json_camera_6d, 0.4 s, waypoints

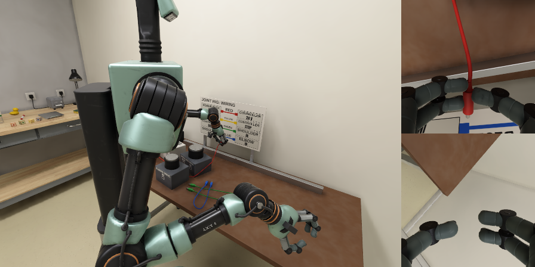R 310 303 552, 78 58 24, 59 -81 5, 23, tips 0 -20 129, 12 19 131, -12 20 131. L 139 68 1301, 27 78 57, -60 -33 73, 4, tips 0 12 128, 12 -8 130, -12 -11 130. Base. Camera 717, 2 -93 -38
{"right": {"position": [0.310, 0.303, 0.552], "rotation": [-0.226, -0.106, 0.968, 0.586, -0.809, 0.048], "gripper": 0.023, "thumb": [0.000, -0.020, 0.129], "index": [0.012, 0.019, 0.131], "middle": [-0.012, 0.020, 0.131]}, "left": {"position": [0.139, 0.068, 1.301], "rotation": [-0.754, 0.540, -0.373, -0.597, -0.328, 0.732], "gripper": 0.004, "thumb": [0.000, 0.012, 0.128], "index": [0.012, -0.008, 0.130], "middle": [-0.012, -0.011, 0.130]}, "base": [0.000, 0.000, 0.000]}

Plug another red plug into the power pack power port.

{"right": {"position": [0.310, 0.303, 0.552], "rotation": [-0.225, -0.106, 0.969, 0.584, -0.810, 0.047], "gripper": 0.023, "thumb": [0.000, -0.020, 0.129], "index": [0.012, 0.019, 0.131], "middle": [-0.012, 0.020, 0.131]}, "left": {"position": [0.146, 0.021, 1.250], "rotation": [-0.848, 0.500, 0.175, -0.222, -0.635, 0.739], "gripper": 0.000, "thumb": [0.000, -0.003, 0.119], "index": [0.012, 0.005, 0.122], "middle": [-0.012, 0.003, 0.122]}, "base": [0.000, 0.000, 0.000]}
